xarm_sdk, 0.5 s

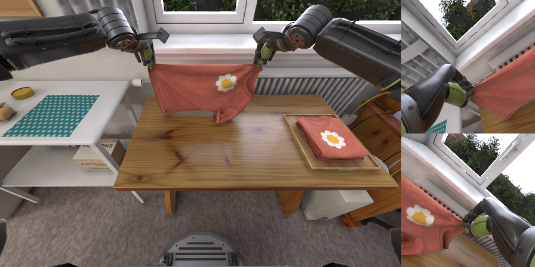R 671 -212 256, 33 5 -94, 94 10 33, 0, tips 16 37 125, 22 52 126, 6 52 127, -13 47 121, -27 49 110. L 671 178 252, 32 1 -95, -95 0 -32, 0, tips 16 -32 123, 21 -47 124, 5 -46 125, -12 -47 122, -28 -49 109. Base. Head 0 49. Camera 101 0 511, 66 0 -75, 0 -100 0
right.set_servo_cartesian([670.7, -211.8, 255.9, 160.5, -0.5, 96.4])
right.set_gripper_position(0)
right.move_thumb(16.4, 36.9, 124.7)
right.move_index(21.7, 51.5, 126.0)
right.move_middle(6.0, 52.1, 126.8)
right.move_ring(-12.7, 46.7, 121.2)
right.move_little(-27.2, 48.8, 109.5)
left.set_servo_cartesian([671.0, 178.3, 252.1, -161.1, 0.3, -89.8])
left.set_gripper_position(0)
left.move_thumb(15.8, -32.4, 123.4)
left.move_index(20.7, -46.9, 124.5)
left.move_middle(4.9, -45.7, 124.7)
left.move_ring(-12.1, -46.8, 121.9)
left.move_little(-28.0, -48.8, 109.3)
base.move(0.0, 0.0, 0.0)
head.move(-0.1, 48.8)

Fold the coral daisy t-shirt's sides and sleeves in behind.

right.set_servo_cartesian([697.7, -214.2, 334.4, 153.8, -0.9, 98.3])
right.move_thumb(21.5, 79.7, 99.2)
right.move_index(18.1, 26.5, 113.4)
right.move_middle(4.9, 36.9, 118.1)
right.move_ring(-12.7, 46.6, 121.2)
right.move_little(-27.1, 48.8, 109.5)
left.set_servo_cartesian([695.7, 177.9, 331.1, -154.8, 0.4, -89.9])
left.move_thumb(20.8, -71.9, 103.3)
left.move_index(18.3, -24.3, 112.1)
left.move_middle(5.0, -35.2, 118.6)
left.move_ring(-12.1, -46.7, 121.9)
left.move_little(-27.9, -48.8, 109.3)
base.move(0.0, 0.1, 0.0)
